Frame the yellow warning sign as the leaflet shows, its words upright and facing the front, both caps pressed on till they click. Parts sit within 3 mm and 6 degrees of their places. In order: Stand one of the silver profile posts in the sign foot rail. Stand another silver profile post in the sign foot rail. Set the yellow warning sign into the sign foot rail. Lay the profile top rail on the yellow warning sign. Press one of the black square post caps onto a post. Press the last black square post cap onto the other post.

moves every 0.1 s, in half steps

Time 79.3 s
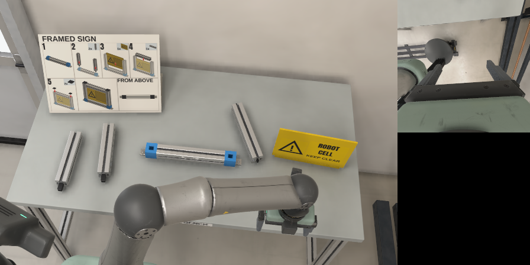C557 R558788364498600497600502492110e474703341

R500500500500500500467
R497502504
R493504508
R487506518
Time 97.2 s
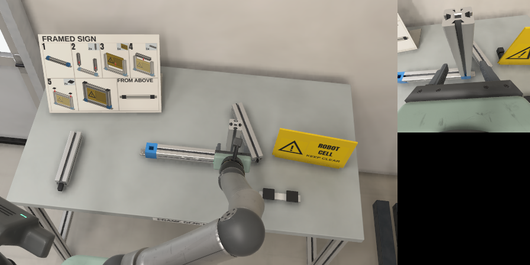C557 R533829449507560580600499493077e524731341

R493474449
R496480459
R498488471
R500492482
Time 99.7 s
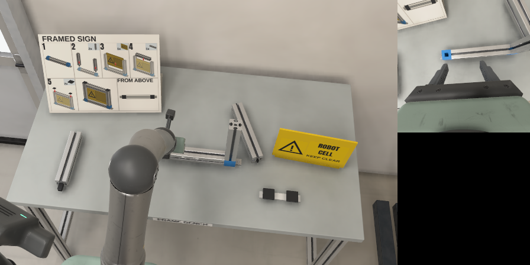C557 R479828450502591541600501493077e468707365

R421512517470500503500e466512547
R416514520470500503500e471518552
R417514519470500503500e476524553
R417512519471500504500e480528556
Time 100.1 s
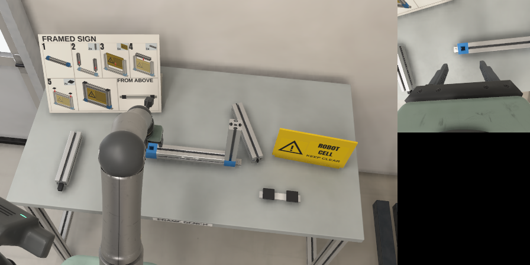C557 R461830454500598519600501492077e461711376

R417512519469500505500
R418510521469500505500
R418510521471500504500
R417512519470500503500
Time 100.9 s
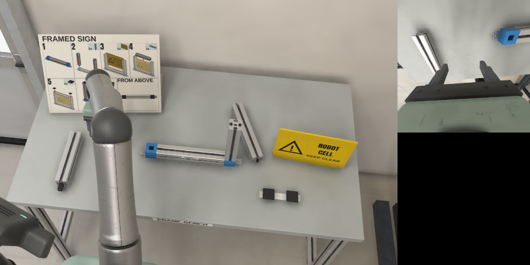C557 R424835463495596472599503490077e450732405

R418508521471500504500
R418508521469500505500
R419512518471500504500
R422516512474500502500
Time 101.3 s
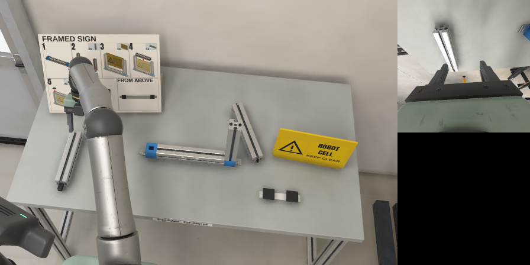C557 R406837468492587451599503490077e440752418

R437528497480500501500
R454544481486500503500
R470554469
R478562459498502501500
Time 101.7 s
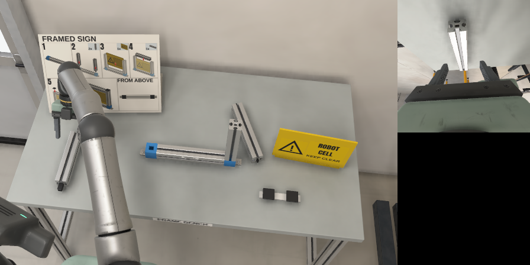C557 R395846464491580441599503489077e434764422

R485560456
R491554462500500500500
R496544471
R497536477
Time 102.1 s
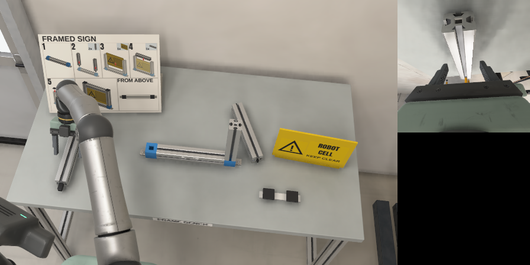C557 R392858456491580441599503489077e433764422

R498526483
R499516489
R500506496
hold
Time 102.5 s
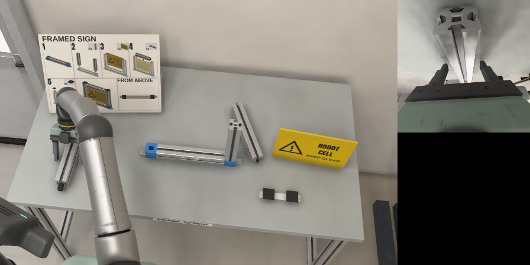C557 R392862453491580441599503489077e433764422

hold
R500500500500500500460
R500500500500500500460
R500500500500500500460
R500500500500500500460
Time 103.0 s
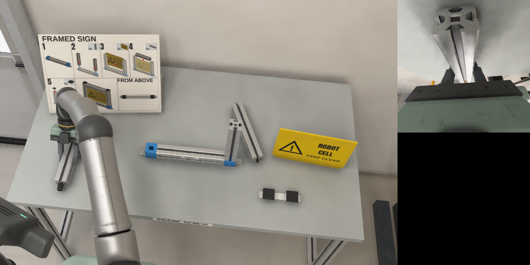C557 R392862453491580441599503489039e433764422

R500500500500500500490
R500500500500500500490
R500500500500500500490
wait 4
R501494502502500499500
R501486502
R503472501504500500500
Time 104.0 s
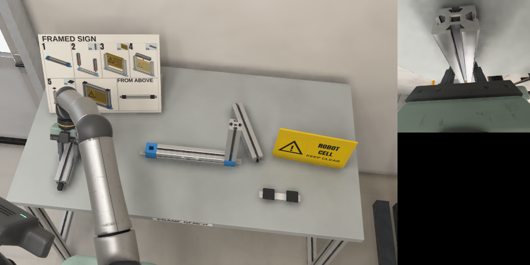C557 R392860453491581441599503489040e433763421

R505462502507500501500
R511450503511500499500
R518448504514500497500
R526454507521500498500
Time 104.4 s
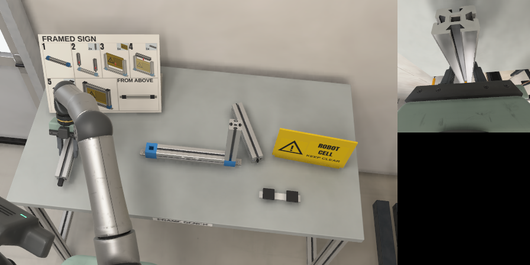C557 R394851454492585449599503489040e435752416

R534464509526500498500
R539470509528498497500
R540472511528498497500
R540472511529500496500
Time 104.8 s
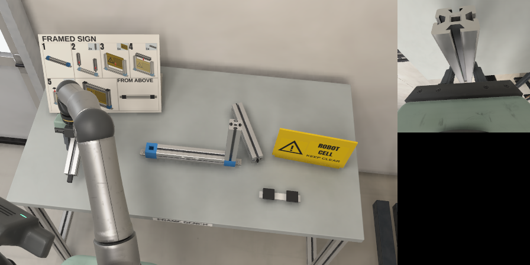C557 R403844456494594468600503491040e439737408

R541474510529500496500
R541474510529498496500
R542472511528500497500
R541470510529500498500
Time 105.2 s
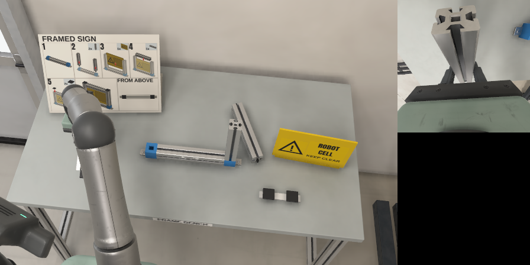C557 R412839458497599490600502491040e442726397

R541470510530500497500
R541470510529500496500
R540470511529498496500
R542472511529498496500
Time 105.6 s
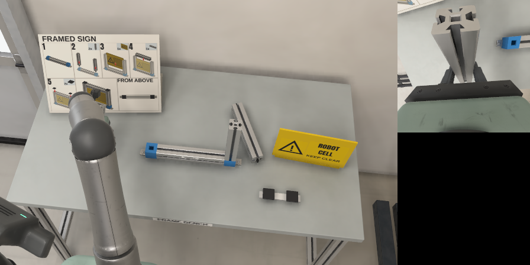C557 R421832460499599513600502493040e444717386

R543472509529500496500
R548474509529500496500
R550476509529500496500
R554478508530500497500
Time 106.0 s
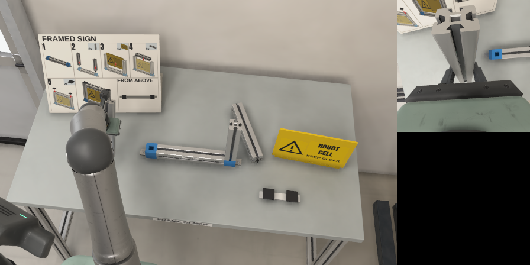C557 R432827462502593536600500493040e444711376

R553478506530500497500
R548480506526500498500
R542484507523500497500
R541486505521502498500
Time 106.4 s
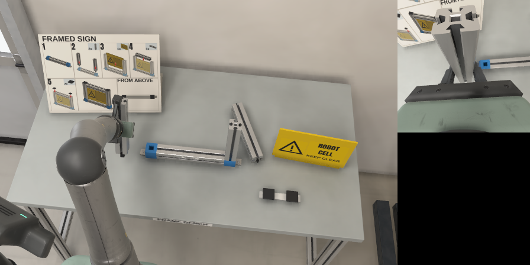C557 R443823464503584554600500493040e440709369

R539484504521500498500
R541482505523500497500
R547478507525502496500
R554476508528502497500
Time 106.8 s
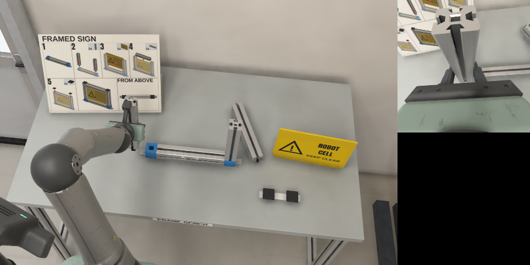C557 R452820465505573568600500493040e428711367

R554484508528500497500
R548494504523500497500
R535510502514502497500
R525526500
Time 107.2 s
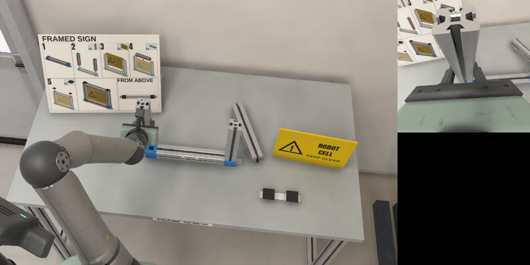C557 R462819466506560579600499493040e421716372

R515528499
R508518498
R504508498
R500502500
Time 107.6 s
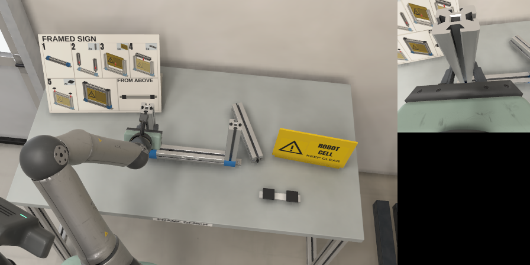C557 R464823466507560579600499493040e419719377

hold
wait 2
R500500500
R500502500
R500506500503500501500
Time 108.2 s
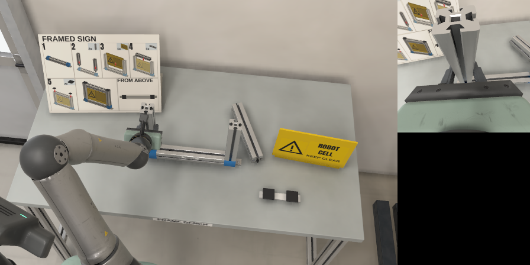C557 R464824466507560579600499493040e419719377

R500508500
R500508500
R499508498
R499510498500498500500
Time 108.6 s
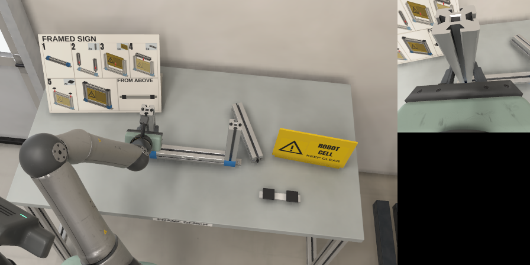C557 R464826466507560580600499492040e417721380

R500510500e490512510
R500508500e487512509
R499508498e491508509
R500510500e494510510
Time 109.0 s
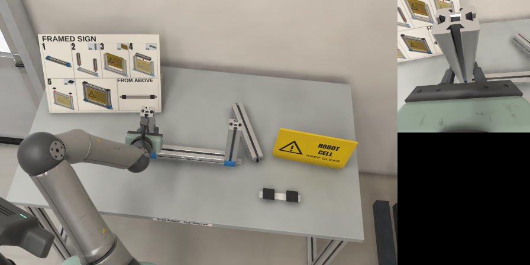C557 R464828466506560580600499493040e415724382

R500512500e494512510
R500508500e495510507
R500508500e496508509
R500508500
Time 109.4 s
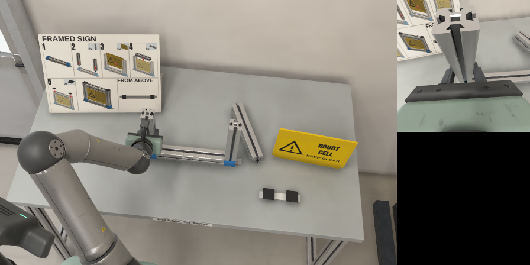C557 R464831466506560580600499493040e414726384

R500508500
R500510500
R500508500
R500506500
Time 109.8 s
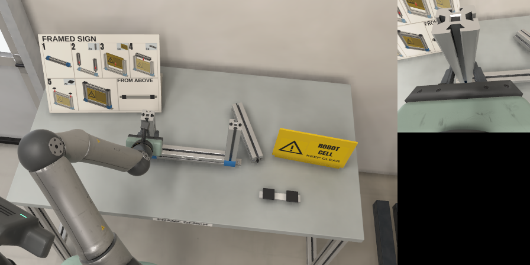C557 R464833466506560580600499493040e413728386

R500504500
R500504500
R500506500
R501508502
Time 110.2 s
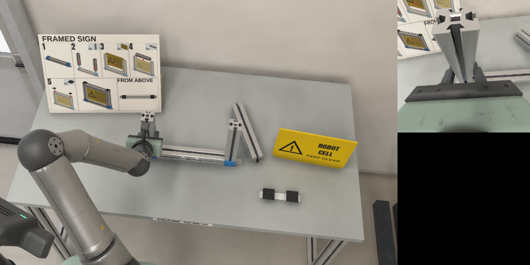C557 R464833466506560580600499493040e413728387

R501510502
R501512502
R500500500
hold
hold
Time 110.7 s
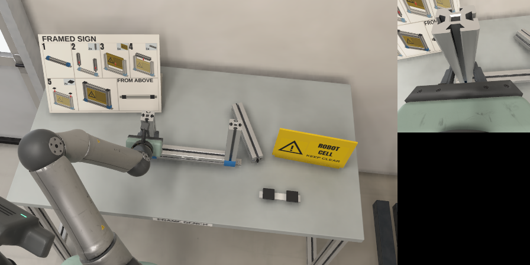C557 R464833466506560580600499493040e413728386

hold
hold
hold
R501502502500500500532
hold
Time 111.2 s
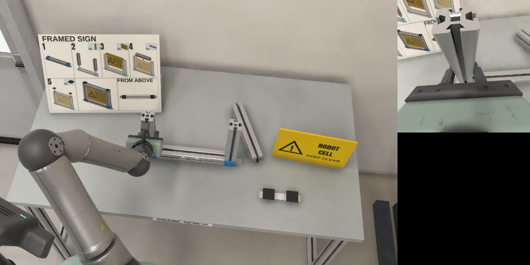C557 R464833466506560580600499493054e413728387

hold
hold
hold
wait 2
Re520486499
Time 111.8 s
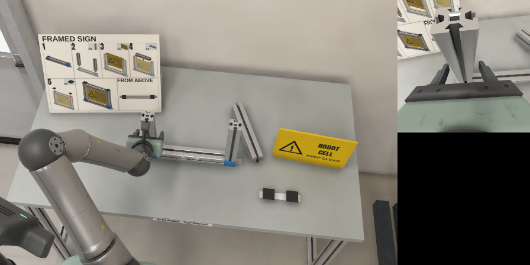C557 R464834466506560580600499493072e413728387

Re545474499
Re555470498
Re555472498
Re555474498
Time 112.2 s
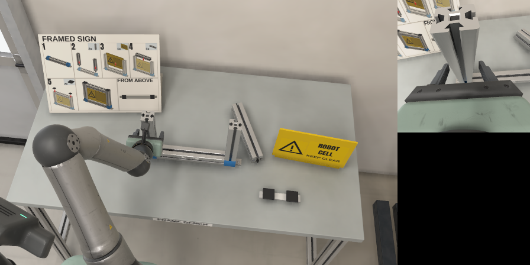C557 R464834466506559580600499493072e424723387

Re554478499
Re553480497
Re551482498
Re549486499
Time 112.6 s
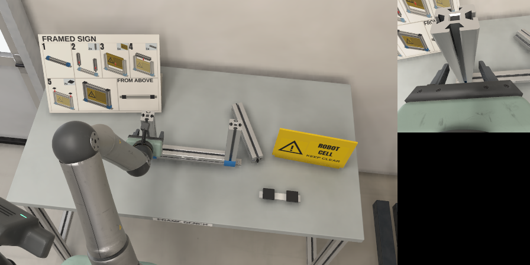C557 R464834466506559580600499493072e436719386

R499496498498500501500
R500490496
R498480492494500501500
R501472488491500500500
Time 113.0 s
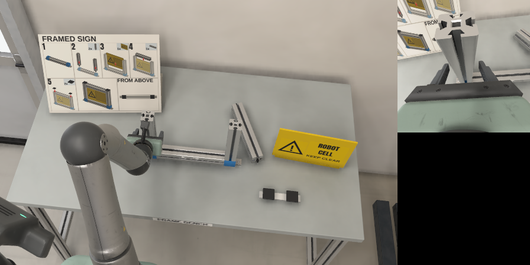C557 R464831465506562579600499493072e440715383

R499458485489500501500
R498448483485500501500
R499438480480500501500
R498432479480500501500
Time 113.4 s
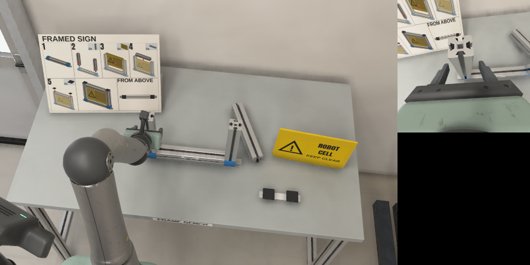C557 R464820461505570571600499493072e446707367

R499434476481500503500
R499438478481500503500
R500448482485500501500
R496458484488500499500
